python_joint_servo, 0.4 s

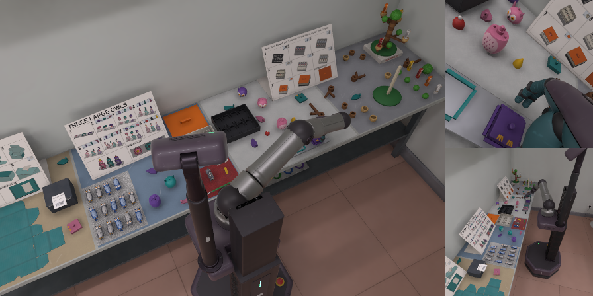R joints 74 75 -1 45 43 57 -97, 342 -605 47, -2 1 -100, 100 -2 -2, 71, tips 15 4 124, 24 89 125, 7 90 125, -10 40 64, -22 40 57. Torso joints 684. Base. Camera -499 254 1526, 54 -22 -81, -44 -90 -5
arm.servo_j([1.292, 1.316, -0.017, 0.788, 0.758, 0.988, -1.689])
arm.gripper.move(0.071)
arm.move_thumb(0.015, 0.004, 0.124)
arm.move_index(0.024, 0.089, 0.125)
arm.move_middle(0.007, 0.090, 0.125)
arm.move_ring(-0.010, 0.040, 0.064)
arm.move_little(-0.022, 0.040, 0.057)
torso.move(0.684)
base.move(0.000, 0.000, 0.000)

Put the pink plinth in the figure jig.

arm.servo_j([1.171, 0.963, -0.042, 1.302, 0.746, 0.803, -1.708])
arm.move_ring(-0.010, 0.040, 0.066)
arm.move_little(-0.022, 0.039, 0.059)
